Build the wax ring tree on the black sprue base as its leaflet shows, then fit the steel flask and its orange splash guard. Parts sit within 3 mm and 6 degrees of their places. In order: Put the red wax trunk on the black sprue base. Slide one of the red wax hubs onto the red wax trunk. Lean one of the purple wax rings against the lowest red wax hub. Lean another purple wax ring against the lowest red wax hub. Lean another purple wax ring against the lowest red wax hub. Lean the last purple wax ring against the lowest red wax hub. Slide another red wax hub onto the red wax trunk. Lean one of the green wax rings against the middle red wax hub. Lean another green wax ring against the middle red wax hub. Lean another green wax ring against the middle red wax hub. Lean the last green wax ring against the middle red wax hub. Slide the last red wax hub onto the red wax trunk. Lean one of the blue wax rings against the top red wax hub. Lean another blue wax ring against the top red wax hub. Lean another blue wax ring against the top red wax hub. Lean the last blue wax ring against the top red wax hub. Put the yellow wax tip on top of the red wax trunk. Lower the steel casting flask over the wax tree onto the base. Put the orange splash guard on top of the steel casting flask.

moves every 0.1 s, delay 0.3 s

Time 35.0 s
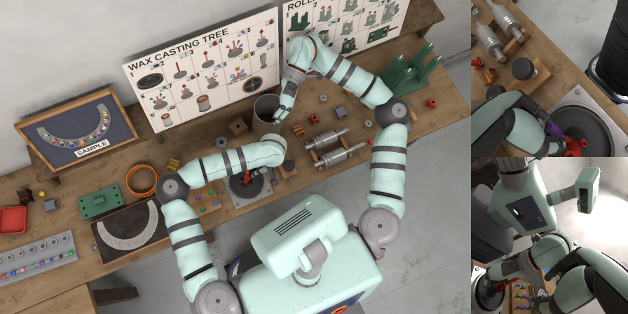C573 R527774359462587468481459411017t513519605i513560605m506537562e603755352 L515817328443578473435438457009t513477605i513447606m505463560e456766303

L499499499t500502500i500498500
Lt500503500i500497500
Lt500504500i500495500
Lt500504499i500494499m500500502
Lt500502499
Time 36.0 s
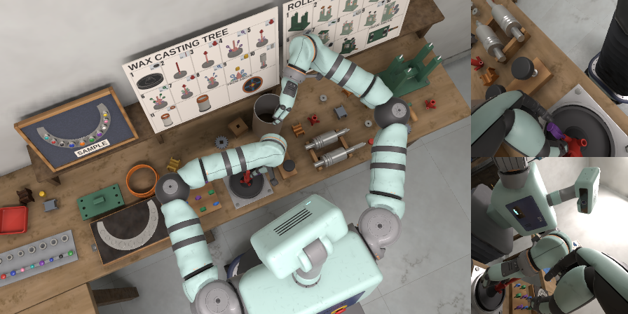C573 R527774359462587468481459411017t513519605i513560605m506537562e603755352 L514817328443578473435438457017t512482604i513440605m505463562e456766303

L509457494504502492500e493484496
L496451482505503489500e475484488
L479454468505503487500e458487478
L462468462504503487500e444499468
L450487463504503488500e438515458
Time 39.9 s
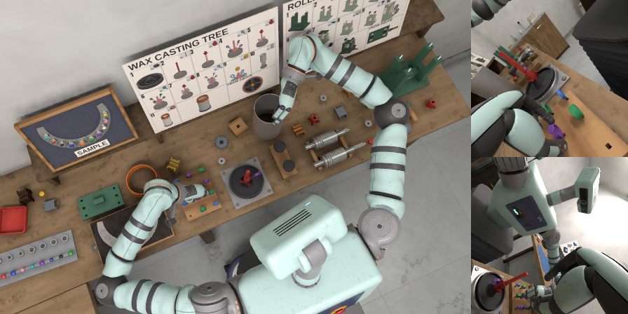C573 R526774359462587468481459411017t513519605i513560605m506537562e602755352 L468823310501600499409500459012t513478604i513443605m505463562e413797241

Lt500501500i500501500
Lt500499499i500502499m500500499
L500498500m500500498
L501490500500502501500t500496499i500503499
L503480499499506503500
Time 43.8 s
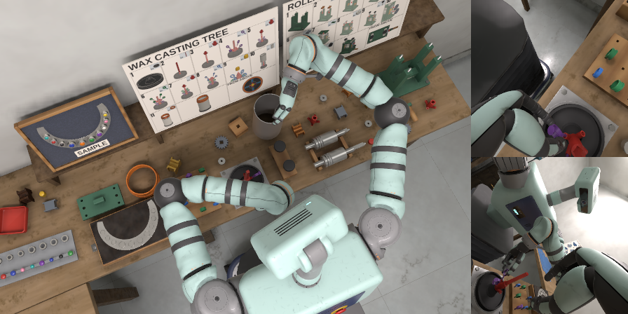C573 R527774359462587468481459411017t513519605i513560605m506537562e603755352 L510816315468561573491422562009t512477604i513446605m505463560e454775302

hold
hold
hold
Lt500499500i500501500
Lt500499500i500500501
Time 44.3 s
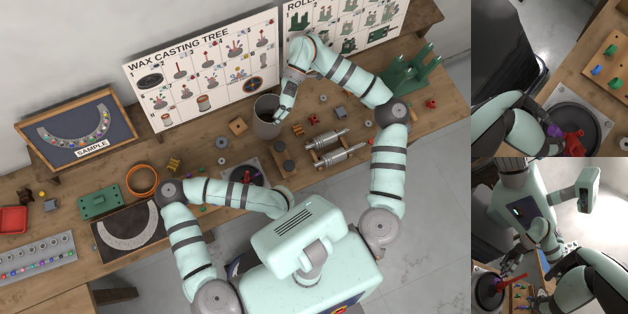C573 R527774359462587468481459411017t513519605i513560605m506537562e603755352 L510817315468557576493419558009t512477604i513446605m505463560e454775302

Lt500501500i500499500
Lt500502500i500498500
Lt500503500i500498499
Lt500503500i500497500
Li500496500m500500501
Lm500500502
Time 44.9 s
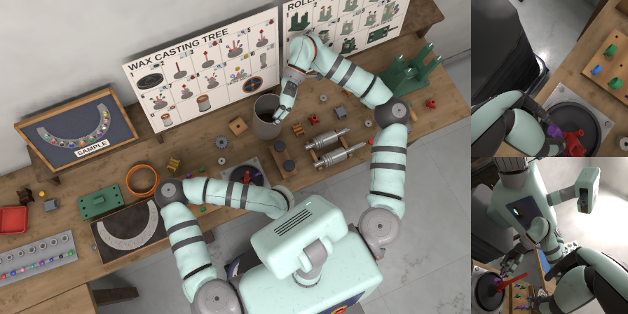C573 R527774359462587468481459411017t513519605i513560605m506537562e603755352 L510817315468557576493419558012t512479604i513445605m505463560e454775302

L502495494499499500500
L505489486498497499500i500499500m500500502
L504485484495490497500i500499500
L498484489490479494500e495486498
L489485495487473492500e482492493
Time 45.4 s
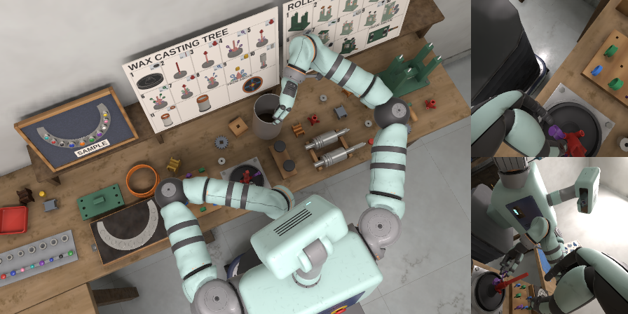C573 R527774359462587468481459411017t513519605i513560605m506537562e603755352 L511815313467558574491420559016t512481604i513441605m505463562e456771303

L479486501487471490500e470497486
L470487507489471488500e460503479
L463488512491471487500e456507473
L458491515492471487500e456511468
L455493517493471486500
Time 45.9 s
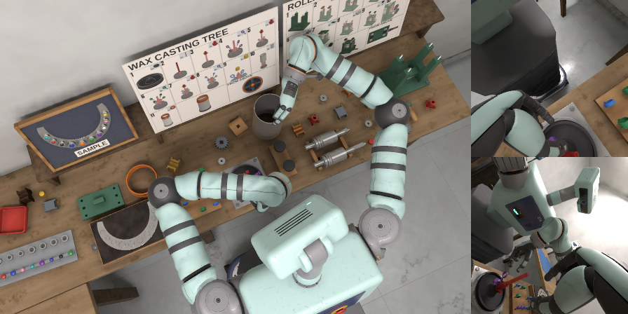C573 R527774359462587468481459411017t513519605i513560605m506537562e602755352 L505808310451576543454435561016t512481604i513440605m505463562e444767297

L453496519495471485500
L453499520497471485500
L454502519499472485500
L457505518501472485500
L463509515503471485500
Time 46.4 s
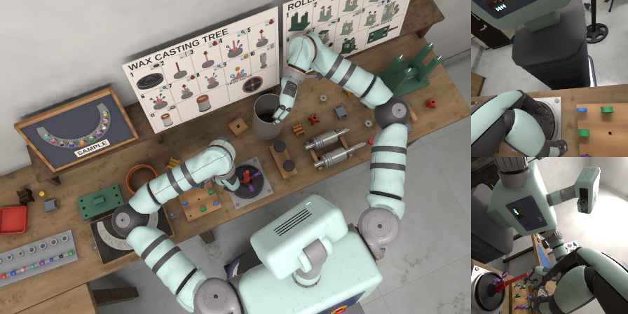C573 R527774359462587468481459411017t513519605i513560605m506537562e603755352 L481806319462592506413462530016t512481604i513440605m505463562e423773278

L470513512504471485500
L478516509505474487500e492528472
L488517504506478490500
L496513501504485493500
L499505500502493497500
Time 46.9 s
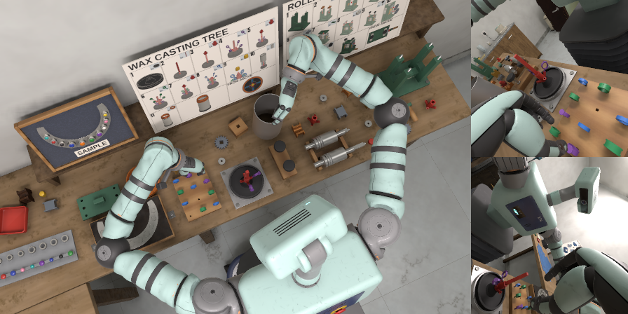C573 R526774359462587468481459411017t513519605i513560605m506537562e603755352 L461811327491600496403490478017t512481604i513440605m505463562e414785260

hold
hold
hold
hold
hold
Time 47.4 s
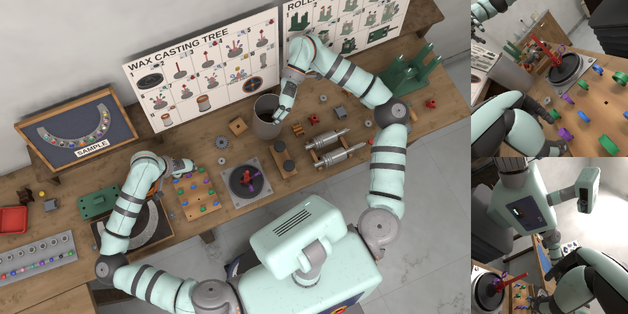C573 R526774359462587468481459411017t513519605i513560605m506537562e603755352 L459816328500600500409500460017t512481604i513440605m505463562e414789255

L503499499
hold
hold
hold
L500502499500496500500
L500507499501492500500
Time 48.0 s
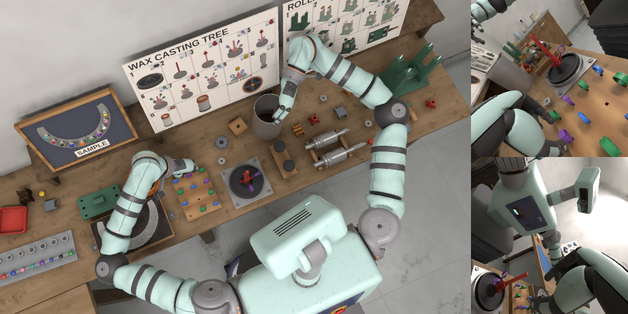C573 R526774359462587468481459411017t513519605i513560605m506537562e603755352 L460816328500600500408500460017t512481604i513440605m505463562e414789255

L499509499
L500510499500498500500
L501508499
L501506499
hold
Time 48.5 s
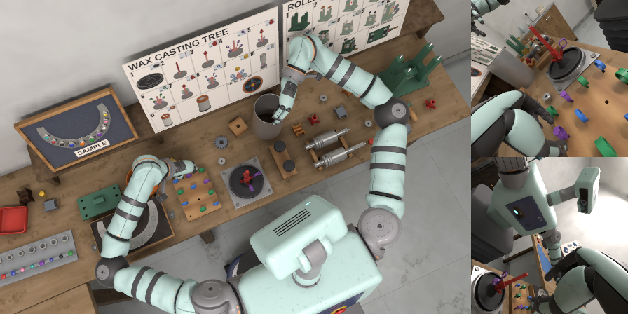C573 R526774359462587468481459411017t513519605i513560605m506537562e603755352 L459821328500600500412500453017t512481604i513440605m505463562e414792253

hold
hold
Lt501496500i500505500
hold
Li500505500
Lt500497501i500505500
